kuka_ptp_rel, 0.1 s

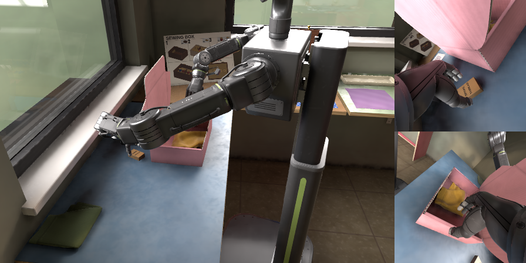R joints 73 61 -92 116 106 -50 -52, 399 -143 124, 0 4 -100, -7 100 4, 44, tips 12 11 105, 17 68 106, 3 68 105, -11 68 103, -23 70 92. L joints 65 39 -86 66 121 -62 -86, 536 166 40, -1 -7 -100, 12 99 -7, 52, tips 13 -7 105, 18 -71 106, 3 -72 105, -11 -72 102, -23 -74 92. Torso joints 725. Base. Camera -118 1001 753, 35 -78 -52, -91 -41 -1

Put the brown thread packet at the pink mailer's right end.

R: PTP_REL {A1 -0.38, A2 1.10, A3 0.94, A4 -1.98, A5 1.89, A6 -0.81, A7 -2.41}
R: GRIP(51.7)
L: PTP_REL {A1 -0.45, A2 -0.41, A3 0.14, A4 -0.80, A5 0.00, A6 0.03, A7 -0.58}
L: GRIP(52.1)
